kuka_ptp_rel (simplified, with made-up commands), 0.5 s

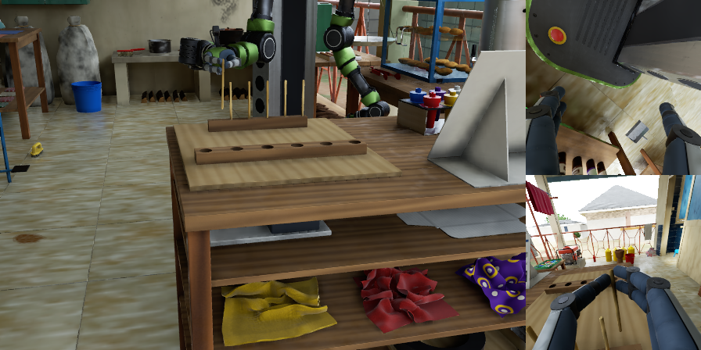R joints 70 7 92 87 -83 11, 461 -660 989, 89 -45 -4, -45 -89 0, 3, tips 0 -11 145, 12 8 147, -12 9 147. L joints 21 -19 60 0 -105 0, 37 205 525, -38 -14 -91, -86 -32 41, 126, tips 0 75 145, 12 -74 147, -12 -74 146. Torso joints 608. Base. Camera 1647 -1392 1179, -76 55 -33, 59 81 1

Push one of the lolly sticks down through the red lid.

R: PTP_REL {A1 -15.17, A2 -3.59, A3 7.90, A4 -3.62, A5 12.87, A6 4.59}
R: GRIP(0.0)
